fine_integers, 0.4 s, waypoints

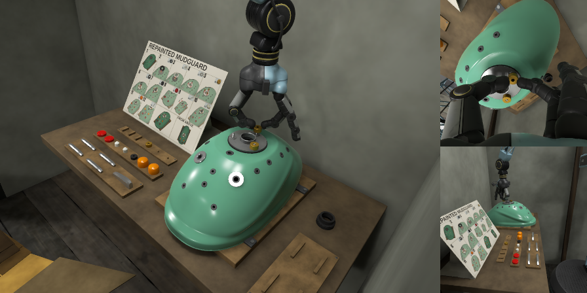R 748 -129 220, 3 -4 -100, 65 -76 5, 13, tips 0 -20 158, 30 96 176, 0 16 160, -30 95 177. Base. Camera 148 -490 626, 64 52 -57, 66 -74 7
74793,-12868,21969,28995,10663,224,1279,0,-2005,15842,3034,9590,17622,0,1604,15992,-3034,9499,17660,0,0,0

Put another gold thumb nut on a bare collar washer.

74644,-12680,21835,28994,10662,237,0,0,-1536,15588,3034,9489,17622,0,594,15488,-3034,9518,17592,5,-1,-1
